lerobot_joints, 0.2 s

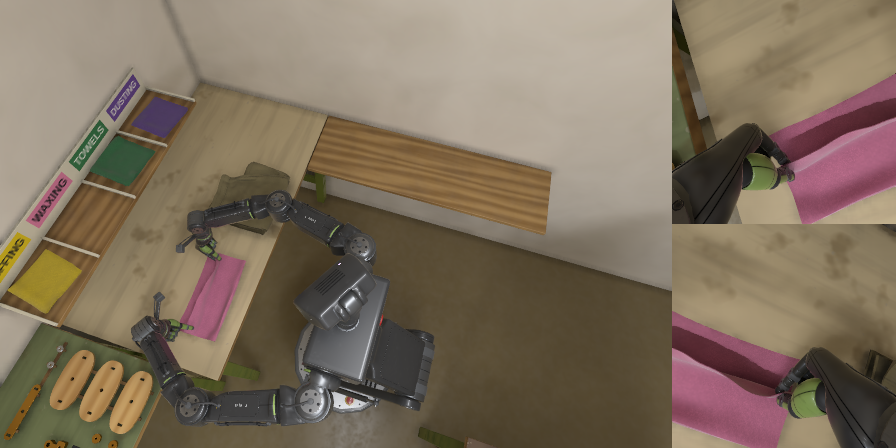R joints 83 20 -92 49 95 -78 40, 580 -131 47, -58 23 -78, 78 -8 -61, 0, tips 9 41 124, 18 50 125, 7 45 62, -10 43 56, -22 42 51. L joints 84 24 -94 56 96 -77 44, 566 137 47, -59 -24 -77, -78 -8 62, 0, tips 14 -39 126, 17 -54 126, 7 -45 63, -10 -43 56, -22 -42 51. Torso joints 381. Base. Camera -4 187 1429, 12 -40 -91, -95 -30 0
{"right_j1.pos": 83.1, "right_j2.pos": 19.9, "right_j3.pos": -91.8, "right_j4.pos": 49.4, "right_j5.pos": 94.6, "right_j6.pos": -78.3, "right_j7.pos": 40.4, "right_grip.pos": 0, "right_thumb_x.pos": 9.5, "right_thumb_y.pos": 40.6, "right_thumb_z.pos": 124.2, "right_index_x.pos": 17.7, "right_index_y.pos": 50.3, "right_index_z.pos": 125.4, "right_middle_x.pos": 6.6, "right_middle_y.pos": 44.9, "right_middle_z.pos": 62.5, "right_ring_x.pos": -10.1, "right_ring_y.pos": 42.6, "right_ring_z.pos": 55.8, "right_little_x.pos": -21.6, "right_little_y.pos": 41.6, "right_little_z.pos": 50.9, "left_j1.pos": 84.0, "left_j2.pos": 23.6, "left_j3.pos": -94.1, "left_j4.pos": 55.9, "left_j5.pos": 96.0, "left_j6.pos": -77.2, "left_j7.pos": 43.5, "left_grip.pos": 0, "left_thumb_x.pos": 14.2, "left_thumb_y.pos": -38.6, "left_thumb_z.pos": 126.2, "left_index_x.pos": 17.3, "left_index_y.pos": -53.7, "left_index_z.pos": 126.2, "left_middle_x.pos": 6.5, "left_middle_y.pos": -44.8, "left_middle_z.pos": 62.6, "left_ring_x.pos": -9.9, "left_ring_y.pos": -43.0, "left_ring_z.pos": 55.8, "left_little_x.pos": -21.6, "left_little_y.pos": -41.6, "left_little_z.pos": 51.2, "t1.pos": 381.0, "forward.pos": 0.0, "left.pos": 0.0, "turn_left.pos": 0.0}

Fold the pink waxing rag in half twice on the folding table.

{"right_j1.pos": 83.1, "right_j2.pos": 20.0, "right_j3.pos": -91.9, "right_j4.pos": 49.5, "right_j5.pos": 94.5, "right_j6.pos": -78.2, "right_j7.pos": 40.5, "right_grip.pos": 0, "right_thumb_x.pos": 16.3, "right_thumb_y.pos": 53.0, "right_thumb_z.pos": 120.0, "right_index_x.pos": 19.2, "right_index_y.pos": 40.3, "right_index_z.pos": 121.2, "right_middle_x.pos": 6.6, "right_middle_y.pos": 44.9, "right_middle_z.pos": 62.4, "right_ring_x.pos": -10.7, "right_ring_y.pos": 42.1, "right_ring_z.pos": 56.1, "right_little_x.pos": -20.9, "right_little_y.pos": 40.7, "right_little_z.pos": 51.8, "left_j1.pos": 84.0, "left_j2.pos": 23.7, "left_j3.pos": -94.1, "left_j4.pos": 56.1, "left_j5.pos": 95.8, "left_j6.pos": -77.0, "left_j7.pos": 43.7, "left_grip.pos": 0, "left_thumb_x.pos": 16.6, "left_thumb_y.pos": -56.5, "left_thumb_z.pos": 120.5, "left_index_x.pos": 19.1, "left_index_y.pos": -38.4, "left_index_z.pos": 120.4, "left_middle_x.pos": 6.5, "left_middle_y.pos": -44.8, "left_middle_z.pos": 62.6, "left_ring_x.pos": -10.0, "left_ring_y.pos": -43.3, "left_ring_z.pos": 55.6, "left_little_x.pos": -21.2, "left_little_y.pos": -41.6, "left_little_z.pos": 51.2, "t1.pos": 381.0, "forward.pos": -0.2, "left.pos": 0.0, "turn_left.pos": 0.0}
